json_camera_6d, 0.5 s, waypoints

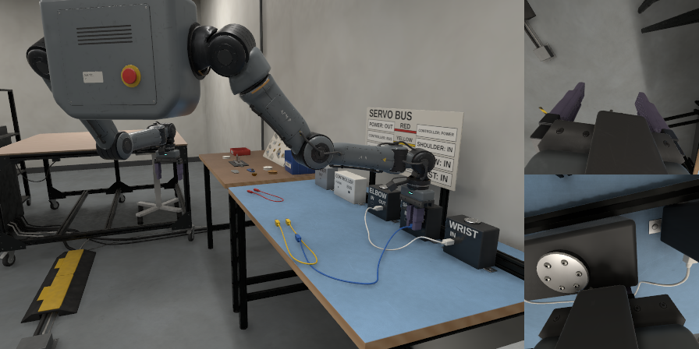R 483 160 1105, 0 97 23, 31 21 -93, 15. L -420 10 1579, 1 97 23, 98 4 -21, 94. Base. Camera 1263, -1 -97 -23
{"right": {"position": [0.483, 0.160, 1.105], "rotation": [0.951, -0.074, 0.301, 0.310, 0.214, -0.926], "gripper": 0.015}, "left": {"position": [-0.420, 0.010, 1.579], "rotation": [0.212, -0.223, 0.951, 0.977, 0.037, -0.209], "gripper": 0.094}, "base": [0.000, 0.000, 0.000]}

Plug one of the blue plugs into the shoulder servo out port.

{"right": {"position": [0.492, 0.159, 1.107], "rotation": [0.951, -0.085, 0.298, 0.309, 0.211, -0.927], "gripper": 0.008}, "left": {"position": [-0.418, 0.010, 1.579], "rotation": [0.212, -0.224, 0.951, 0.977, 0.035, -0.210], "gripper": 0.094}, "base": [0.000, 0.000, 0.000]}
